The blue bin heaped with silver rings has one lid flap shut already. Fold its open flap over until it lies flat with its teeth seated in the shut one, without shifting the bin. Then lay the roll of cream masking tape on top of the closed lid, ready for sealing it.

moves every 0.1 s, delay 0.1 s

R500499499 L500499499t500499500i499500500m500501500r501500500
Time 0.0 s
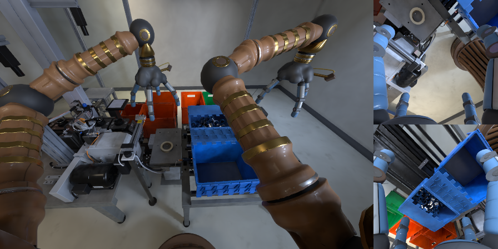C542 R616583388500600500400500496196t500390679i609500679m500609679r391500679e525536344 L462586386500600500600500504195t500610679i610500679m500390679r390500679e381552332

R498502498501499500500t500502501i497500501m500497501r503500501 Lt500494500i494500500m500506500r506500500
R495505497502498499500t500507502i489500503m500489503r511500503 Lt500488500i488500500m500512500r512500500
R489512496504495498500t500505500i496500500m500496500r504500500 Lt500489500i488500500m500512500r512500500
R482519495506492498500i497500499m500497499r503500499 Lt500491500i489500500m500511500r511500500
R475525494508489497500t500506499i496500498m500496498r504500498 Lt500494500i489500500m500511500r511500500
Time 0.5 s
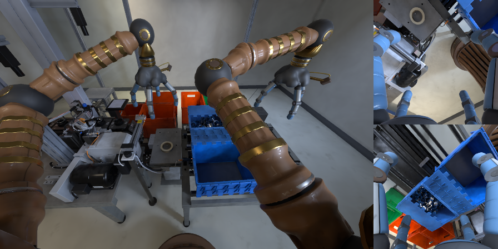C542 R613587387502600504400502491187t500396680i603500680m500602680r397500680e520537343 L462585386500600500600500504175t500598679i597500679m500403679r403500679e381552332

R472528493509487496500t500509499i491500499m500491499r509500499 Lt500495500i489500500m500511500r511500500
R471530492510487496500t500509499i490500499m500490499r510500499 Lt500495500i489500500m500511500r511500500
R471531492510487496500t500508500i489500500m500489500r511500500 Lt500493500i489500500m500511500r511500500
R471532492509487496500t500507500i489500500m500489500r511500500 Lt500492500i489500500m500511500r511500500
R472532493509487497500t500506500i488500500m500488500r512500500 Lt500491500i488500500m500512500r512500500
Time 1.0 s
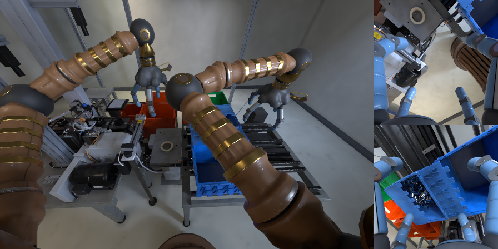C542 R597603385505597523406512468163t500408679i590500679m500590679r410500679e499544333 L462585386500600500600500504149t500588679i581500679m500419679r419500679e381551332

R472532493510487497500t500506500i488500500m500488500r512500500e468523480 Lt500491500i488500500m500512500r512500500
R472532493510487496500t500507500i488500500m500488500r512500500 Lt500491500i488500500m500512500r512500500
R472532493510487496500t500508500i488500500m500488500r512500500 Lt500491500i488500500m500512500r512500500
R472533493510487497500t500509500i488500500m500488500r512500500 Lt500491500i488500500m500512500r512500500
R475537495509488497500t500509500i488500500m500488500r512500500 Lt500490500i488500500m500512500r512500500
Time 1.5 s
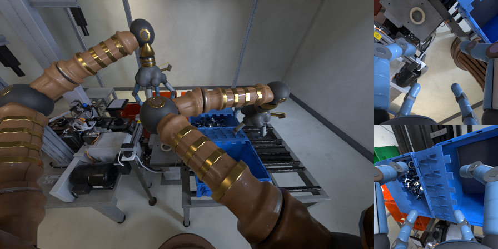C542 R581621383504591542418527449134t500419679i572500679m500572679r428500679e482555321 L462585386500600500600500504118t500574679i563500679m500437679r437500679e381552332

R478541499509488497500t500509500i488500500m500488500r512500500 Lt500488500i488500500m500512500r512500500
R483540501508490498500t500509500i488500500m500488500r512500500 Lt500488500i494500500m500506500r506500500
R488536502506493499500t500511500i488500500m500488500r512500500 Lt500488500i494500500m500506500r506500500
R492527503504495499500t500512500i495500500m500494500r506500500 Lt500487500i496500500m500504500r504500500
R495517501502497500500t500512500i495500500m500495500r505500500 Lt500496499i493500499m500507499r507500499
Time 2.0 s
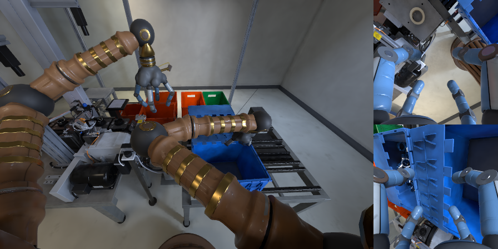C542 R571642384499584555431539439098t500436679i554500679m500554679r446500679e473574313 L463586386500600500600500504084t500554679i550500679m500450679r450500679e381552332

R497509500501498500500t500512500i496500500m500496500r504500500 Lt500488496i480500494m500520494r520500494
Rt500502499i495500499m500495499r505500499 Lt500498500i498500500m500501500r502500500
R501500499t500509498i483500496m500483496r517500496 Lt500491498i492500497m500508497r508500497
Rt500503500i499500500m500499500r501500500 Lt500502502i510500503m500490503r490500503
Rm500503501r497500501
